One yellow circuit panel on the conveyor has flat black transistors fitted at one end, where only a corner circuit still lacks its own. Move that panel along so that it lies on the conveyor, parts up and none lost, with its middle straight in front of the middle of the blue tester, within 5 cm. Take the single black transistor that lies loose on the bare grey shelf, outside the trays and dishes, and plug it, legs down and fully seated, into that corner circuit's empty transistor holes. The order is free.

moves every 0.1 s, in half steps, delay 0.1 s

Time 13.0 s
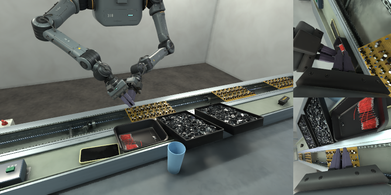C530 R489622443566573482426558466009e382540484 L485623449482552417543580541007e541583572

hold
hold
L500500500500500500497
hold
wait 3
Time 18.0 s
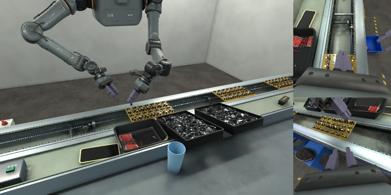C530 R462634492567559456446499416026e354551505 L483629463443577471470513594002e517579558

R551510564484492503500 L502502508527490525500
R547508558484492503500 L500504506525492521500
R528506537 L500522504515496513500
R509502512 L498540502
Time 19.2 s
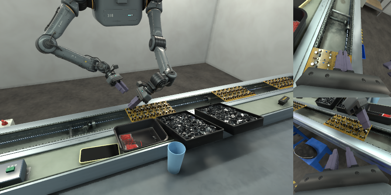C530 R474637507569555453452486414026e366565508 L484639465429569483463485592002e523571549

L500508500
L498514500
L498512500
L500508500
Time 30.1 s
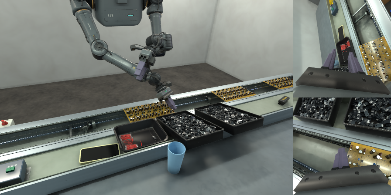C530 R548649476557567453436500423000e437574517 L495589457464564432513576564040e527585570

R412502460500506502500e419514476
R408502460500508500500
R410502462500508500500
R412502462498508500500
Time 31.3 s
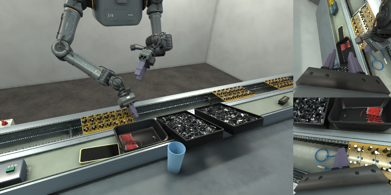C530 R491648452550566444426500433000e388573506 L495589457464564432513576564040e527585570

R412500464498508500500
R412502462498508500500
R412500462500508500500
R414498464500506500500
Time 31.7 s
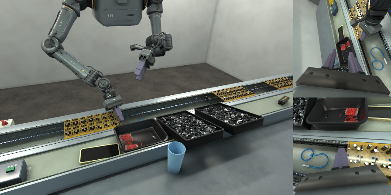C530 R474648445547566441422500437000e375568506 L495589457464564432513576564040e527585570

R414498464500506500500
R412500464500508500500
R412500464498508500500
R412498464498506500500
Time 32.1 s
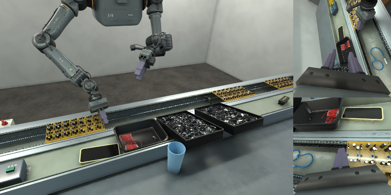C530 R455648438544566439419500441000e364563507 L495589457464564432513576564040e527585570

R412500464500506500500
R412500462500508500500
R414498462498508500500
R414498464498508500500
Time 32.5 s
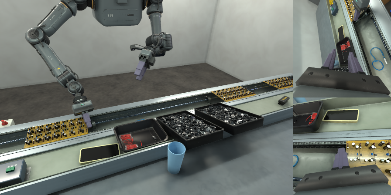C530 R436647430541565436416500446000e356558509 L495589457464564432513576564040e527585570

R412500464500508500500
R412500464500506500500
R414498464500506500500
R412500464500508500500
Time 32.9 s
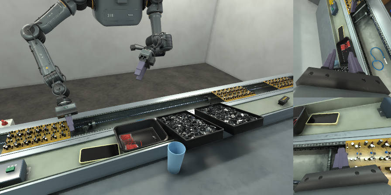C530 R415647421538564433413500451000e350553510 L495589457464564432513576564040e527585570

R416498464498508500500
R433498471
R453498480
R475500489
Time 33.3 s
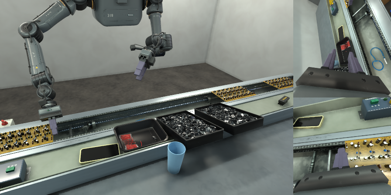C530 R398647415535564432411500454000e348551511 L495589457464564432513576564040e527585570

R492500496
hold
hold
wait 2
R502502500
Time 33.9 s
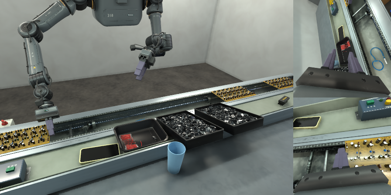C530 R396647414535564431411499454000e347551511 L495589457464564432513576564040e527585570

hold
hold
hold
R512466507
R521434517500500500540
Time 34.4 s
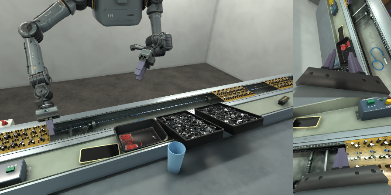C530 R397647414535564432411500454000e347551511 L495589457464564432513576564040e527585570

R513420529500500500540
R504416546500500500540
R497414556502500500540
R495420556502500500534
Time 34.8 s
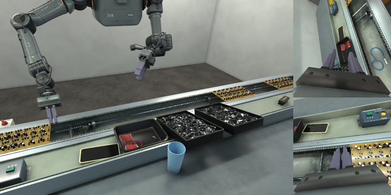C530 R400630420534564431411499455016e338539514 L495589456464564432513576564040e527585570

R498452534
R500484510
hold
hold
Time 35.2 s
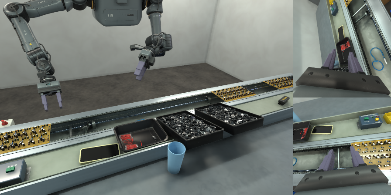C530 R399619428534565432411500455050e332528518 L495589457464564432513576564040e527585570

hold
hold
R500502500
R498502500
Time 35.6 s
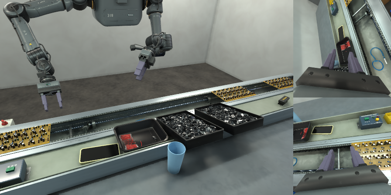C530 R399619428535564432411500455050e332528518 L495589457464564432513576564040e527585570

hold
hold
hold
hold
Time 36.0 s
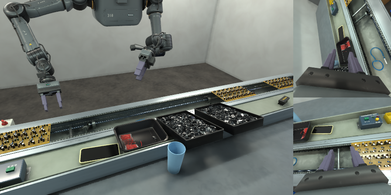C530 R399619428535564432411500455050e332528518 L495589457464564432513576564040e527585570

hold
hold
hold
hold
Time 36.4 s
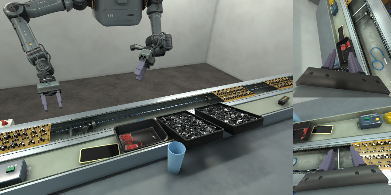C530 R399619428535564432411500455050e332528518 L495589457464564432513576564040e527585570

hold
hold
hold
hold
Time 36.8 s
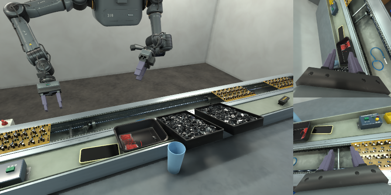C530 R399619428535564432411500455050e332528518 L495589457464564432513576564040e527585570

done
